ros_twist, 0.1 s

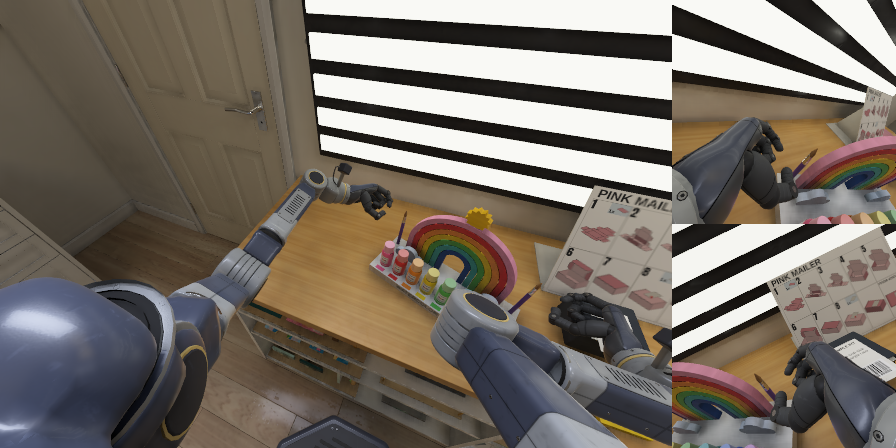R 529 -291 141, 47 72 -51, 85 -53 2, 14, tips 17 26 107, 17 68 108, 6 44 74, -10 40 66, -21 39 60. L 669 109 140, -14 -85 -51, -99 16 1, 14, tips 17 -26 106, 17 -68 107, 6 -43 74, -10 -40 66, -22 -39 60. Base. Camera 108 33 652, 64 28 -72, 40 -92 0

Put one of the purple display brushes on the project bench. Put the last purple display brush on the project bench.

right_twist: {linear: {x: 0.043, y: 0.065, z: -0.052}, angular: {x: 0.29, y: -0.13, z: -0.18}}
right_gripper: {position: 0.014}
right_thumb: {thumb_x: 0.000, thumb_y: 0.000, thumb_z: 0.000}
right_index: {index_x: 0.000, index_y: 0.000, index_z: 0.000}
right_middle: {middle_x: 0.000, middle_y: 0.000, middle_z: 0.000}
right_ring: {ring_x: 0.000, ring_y: 0.000, ring_z: 0.000}
right_little: {little_x: 0.000, little_y: 0.000, little_z: 0.000}
left_twist: {linear: {x: -0.003, y: -0.086, z: -0.051}, angular: {x: -0.19, y: 0.02, z: -0.03}}
left_gripper: {position: 0.014}
left_thumb: {thumb_x: 0.000, thumb_y: 0.000, thumb_z: 0.000}
left_index: {index_x: 0.000, index_y: 0.000, index_z: 0.000}
left_middle: {middle_x: 0.000, middle_y: 0.000, middle_z: 0.000}
left_ring: {ring_x: 0.000, ring_y: 0.000, ring_z: 0.000}
left_little: {little_x: 0.000, little_y: 0.000, little_z: 0.000}
cmd_vel: {linear: {x: 0.000, y: 0.000}, angular: {z: 0.00}}
